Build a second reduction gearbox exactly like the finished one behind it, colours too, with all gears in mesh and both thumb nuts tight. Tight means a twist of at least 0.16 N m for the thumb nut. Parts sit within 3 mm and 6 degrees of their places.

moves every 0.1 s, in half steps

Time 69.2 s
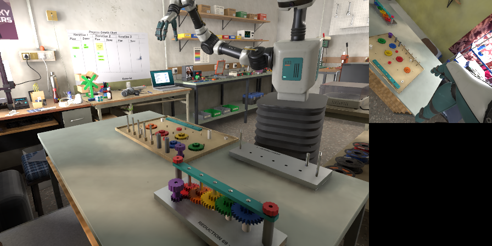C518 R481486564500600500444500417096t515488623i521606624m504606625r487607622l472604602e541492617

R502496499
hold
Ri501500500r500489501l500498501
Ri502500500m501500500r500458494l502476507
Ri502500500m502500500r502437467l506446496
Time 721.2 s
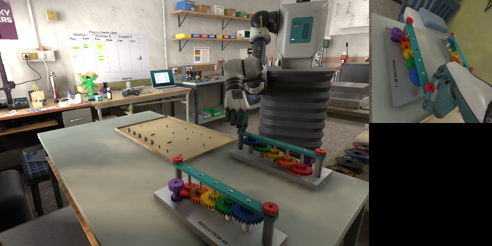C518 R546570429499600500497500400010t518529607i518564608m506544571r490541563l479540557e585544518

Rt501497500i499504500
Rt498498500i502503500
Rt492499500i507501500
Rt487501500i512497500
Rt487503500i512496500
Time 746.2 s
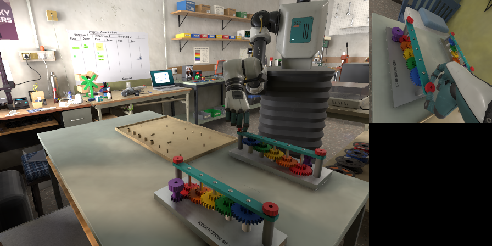C518 R546570430499600500497500400009t516531607i519565609m506544571r490541563l479540557e585544518

Rt503498499i498499499
Rt502497500i499502500
Rt502496500i499504500
Rt499498500i501503500
Rt493499500i506501500
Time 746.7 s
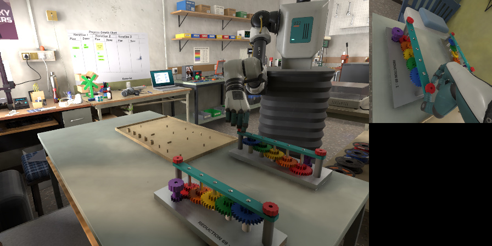C518 R546570429499600500497500400015t519526607i517568608m506544571r490541563l479540557e585544518

Rt487501500i511497500
Rt486503500i512495500
Rt491504499i507495499
Rt498506499i501494499
Rt504508499i497493498
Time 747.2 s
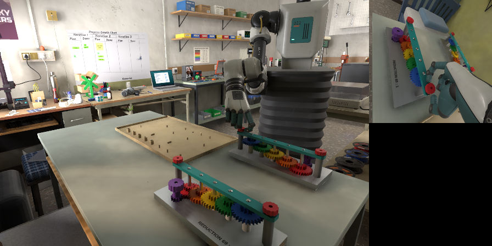C518 R546570429499600500497500400008t504530606i530563608m506544571r490541563l479540557e585544518

Rt505508499i496492498
Rt505505499i497495498
Rt505503499i496496498
Rt506503498i495496497
Rt508503498i495496497
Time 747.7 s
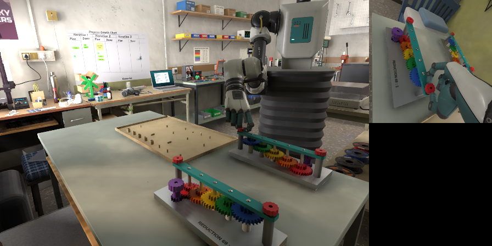C518 R546570429499600500497500400005t507533607i527562609m506544571r490541563l479540557e585544518

Rt508503498i494496497
Rt509503498i494495497
Rt508503497i494494497
Rt507504497
hold
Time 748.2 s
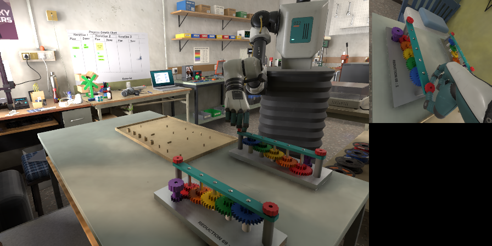C518 R546570430499600500497500400009t517530607i519565609m506544571r490541563l479540557e585544518

Rt503498499i499500499
Rt502496499i499504499
hold
Rt496498500i504503500
Rt489500500i509499500
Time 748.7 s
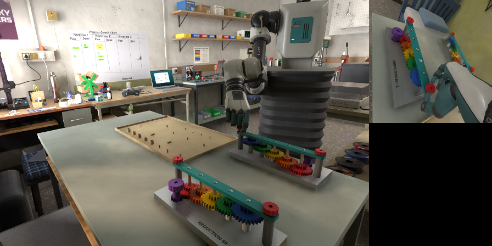C518 R546570429499600500497500400015t519526606i518568608m506544571r490541563l479540557e585544518

Rt486502500i513496500
Rt488504500i509495500
Rt495505500i504494499
Rt501507500i498493499
Rt505508499i496492498
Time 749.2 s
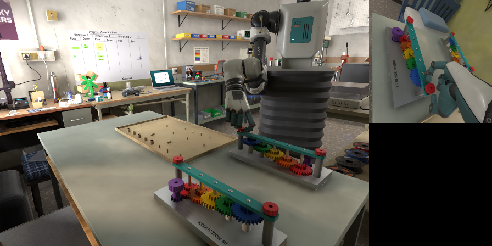C518 R546570429499600500497500400006t504532606i530561607m506544571r490541563l479540557e585544518

Rt506506500i496494499
Rt505504499
Rt506503499i495496498
Rt507503498i495497497
Rt508503498i494497497
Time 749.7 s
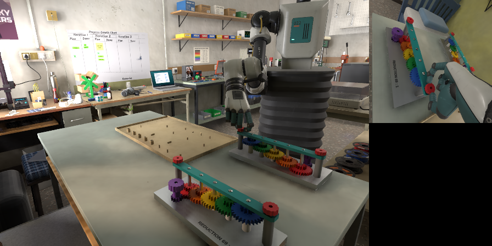C518 R546570429499600500497500400006t508532607i527562609m506544571r490541563l479540557e585544518

Rt509503497i494496497
Rt509503497i494495497
Rt508503497i495494497
Rt506504497
Rt502498499i498499499
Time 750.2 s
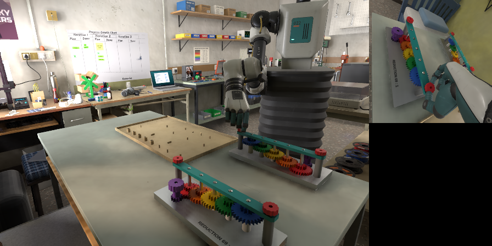C518 R546570430499600500497500400009t518530607i518565608m506544571r490541563l479540557e585544518

Rt501497500i499502500
Rt501497500i499504500
Rt498498500i502503500
Rt492499500i507501500
Rt487501500i512497500
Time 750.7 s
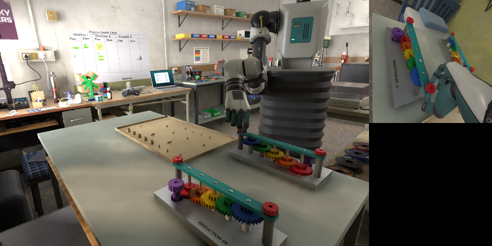C518 R546570429499600500497500400015t516526607i520568608m506544571r490541563l479540557e586544518

Rt487503500i512495500
Rt492505500i506495500
Rt499506499i500494498
Rt504508499i496492498
Rt505507499i496493498
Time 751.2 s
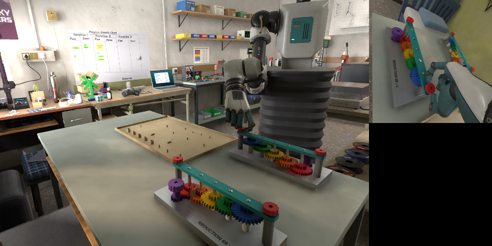C518 R546570429499600500497500400004t505533606i529560607m506544571r490541563l479540557e585544518

Rt505504499
Rt506503499i496496498
Rt507503498i495496497
Rt507503498i494497497
Rt508503497i494496497
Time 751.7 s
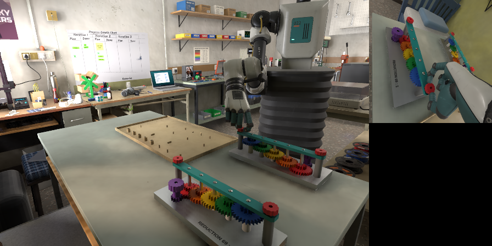C518 R546570430499600500497500400006t509532607i526563609m506544571r490541563l479540557e585544518

Rt509503497i494495497
Rt508503497i494494497
Rt507503497
Rt505504498
Rt503498500i500501500
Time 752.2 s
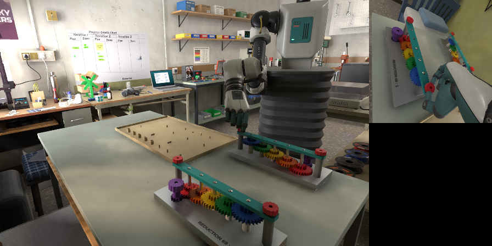C518 R546570430499600500497500400010t518530607i517565608m506544571r490541563l479540557e585544518

Rt502496500i500504500
Rt500497500
Rt495498499i505502499
Rt488501500i510498500
Rt486503500i513495500
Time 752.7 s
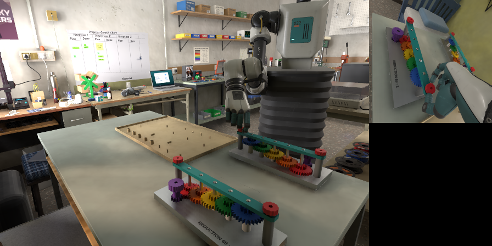C518 R546570429499600500497500400015t514526607i523568608m506544571r490541563l479540557e586544518

Rt489504500
Rt496505499i502494499
Rt502507499i497493498
Rt505508499i495492498
Rt505505499
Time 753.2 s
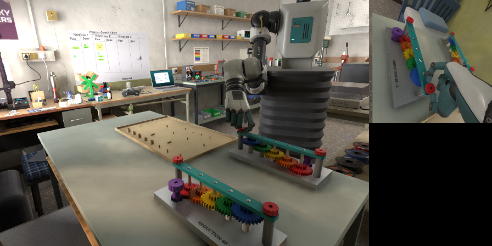C518 R546570429499600500497500400004t505533606i529560608m506544571r490541563l479540557e585544518

Rt505504499i496496498
Rt507503498
Rt508503498i495497497
Rt508503498i494496497
Rt508502498i493496497
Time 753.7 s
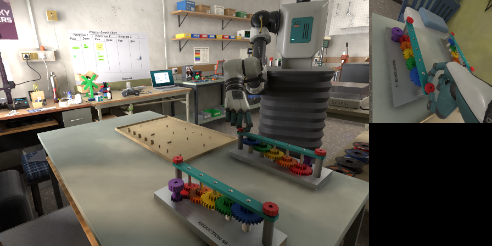C518 R546570430499600500497500400007t510532607i525564609m506544571r490541563l479540557e585544518

Rt508503497i494494497
Rt507503497i496493497
Rt506504497i498493497
Rt503498499i499500499
Rt502497500i499503500
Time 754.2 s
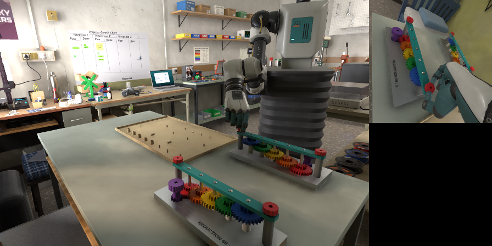C518 R546570430499600500497500400010t518530607i518564608m506544571r490541563l479540557e585544518

R504498500t501496500i499504500
Rt497498500i503503500
Rt491500500i509500500
Rt486502500i512497500
Rt487503500i510495500
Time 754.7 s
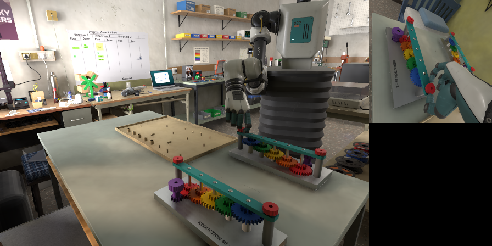C518 R546570429499600500497500400014t511527607i526567608m506544571r490541563l479540557e585544518

Rt494504500i505494499
Rt501507499i500493498
Rt505508499i496492498
Rt506506499
Ri496495498
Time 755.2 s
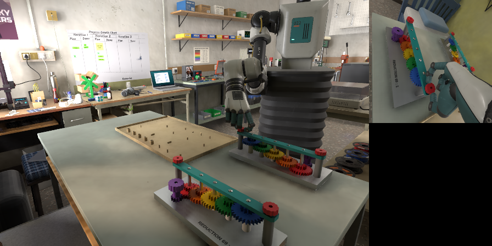C518 R546570429499600500497500400004t506533607i529560608m506544571r490541563l479540557e585544518

Rt505504499i495496498
Rt506503498
Rt507503498i494497498
Rt508503497i494496497
Rt509503497i494495497
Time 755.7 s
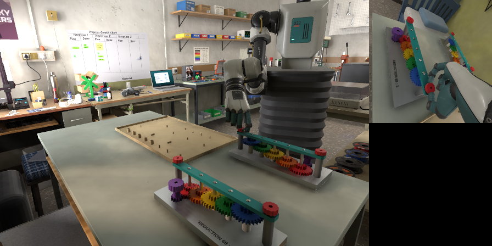C518 R546570430499600500497500400008t511532608i524564609m506544571r490541563l479540557e585544518

Rt508503497i495494497
Rt506504497
Rt503498499i498499499
Rt502498499i499502499
Rt501497500i499504500
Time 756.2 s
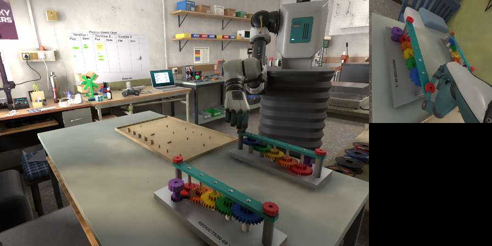C518 R546570429499600500497500400011t519528607i517565608m506544571r490541563l479540557e585544518

Rt499498500i501503500
Rt493499500i506501500
Rt488501500i511498500
Rt486503500i512496500
Rt491504500i507495500
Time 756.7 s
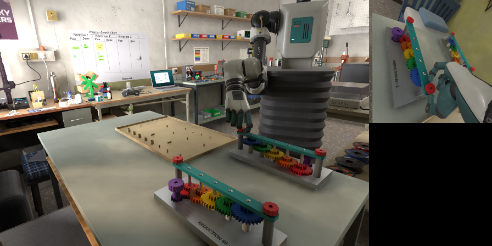C518 R546570429499600500497500400012t508528607i528566608m506544571r490541563l479540557e585544518

Rt498506500i502494499
Rt503507499i497492498
Rt505508499i496492498
Rt505505499
Rt505503498i496496498
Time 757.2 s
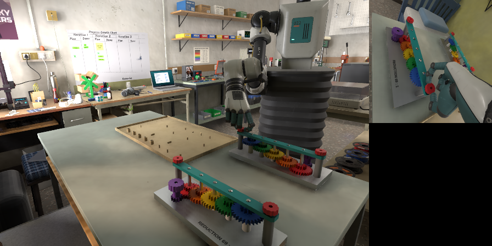C518 R546570429499600500497500400004t506533607i529560608m506544571r490541563l479540557e585544518

Rt506503498i495497498
Rt507503498i494497497
Rt508503498i494497497
Rt509503497i494496497
Rt508503497i494494497
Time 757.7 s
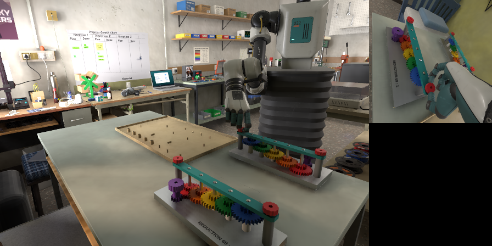C518 R546570430499600500497500400008t512532608i523565609m506544571r490541563l479540557e585544518

Rt507503497
Rt505504497
Rt503498499i499500499
Rt502497500i499504500
Rt501497500
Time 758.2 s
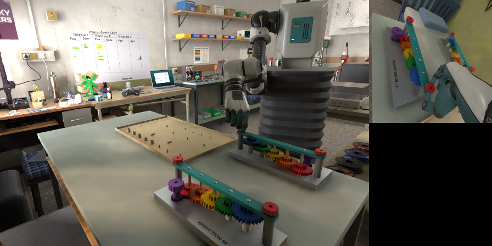C518 R546570429499600500497500400012t519528607i517566608m506544571r490541563l479540557e585544518

Rt496498500i504502500
Rt490500500i510499500
Rt486502500i513496500
Rt488504500i509495500
Rt495505499i504494499
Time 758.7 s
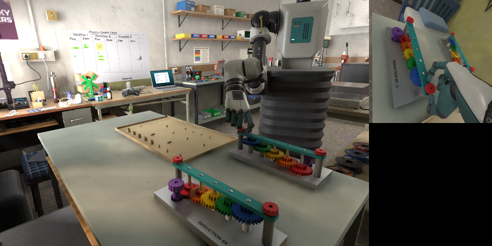C518 R546570429499600500497500400011t506528607i530565608m506544571r490541563l479540557e585544518

Rt501507499i498493498
Rt505508499i496492498
Rt506505499
Ri496496498
Rt506503498
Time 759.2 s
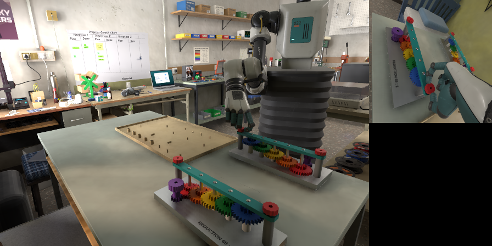C518 R546570429499600500497500400005t506533607i529560608m506544571r490541563l479540557e585544518

Rt507503498i495497497
Rt508503498i494496497
Rt508503497i493496497
Rt508503497i493495497
Rt507503497
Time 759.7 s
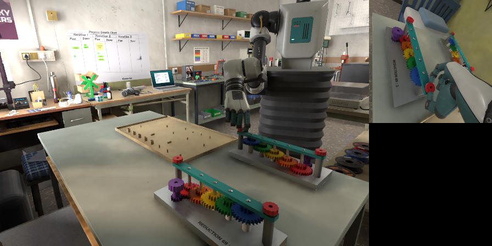C518 R546570430499600500497500400008t514531607i521565609m506544571r490541563l479540557e585544518

Rt506504497
Rt503498499i499499499
Rt502497500i499502500
Rt502496500i499504500
Rt498498500i501503500
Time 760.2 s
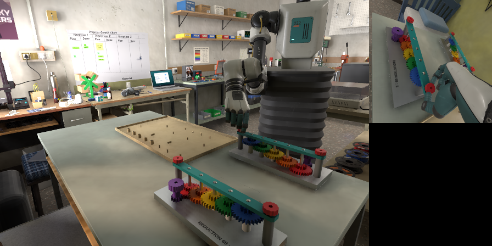C518 R546570429499600500497500400013t519527607i517567608m506544571r490541563l479540557e585544518

Rt492499500i507501500
Rt487502500i512497500
Rt487503500i512495500
Rt492504500i506495500
Rt499506500i500494499
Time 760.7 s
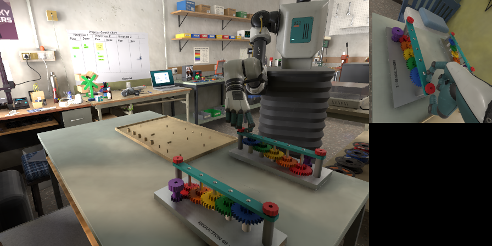C518 R546570429499600500497500400010t504529607i531564608m506544571r490541563l479540557e585544518

Rt504508499i496492498
Rt505508499i496493498
Rt505504499
Rt506504499i496496498
Rt506503498i495496498
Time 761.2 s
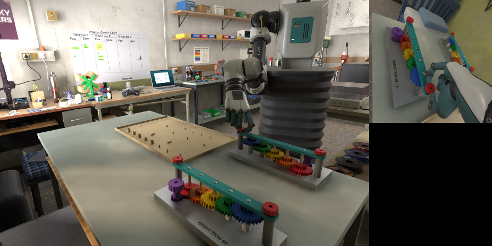C518 R546570429499600500497500400005t507533607i529560608m506544571r490541563l479540557e585544518

Rt507503497i494497497
Rt508503497i494496497
Rt509503497i494496497
Rt508503497i494494497
Rt507504497
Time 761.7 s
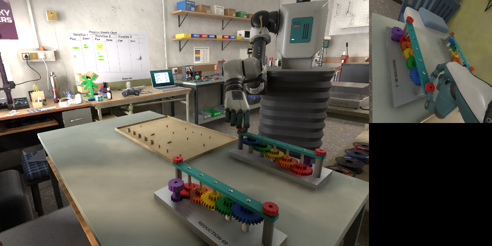C518 R546570430499600500497500400009t515531607i520565609m506544571r490541563l479540557e585544518

Rt505504497
Rt503498499i500501499
Rt502496500i500504500
Rt500497500
Rt495499500i505502500
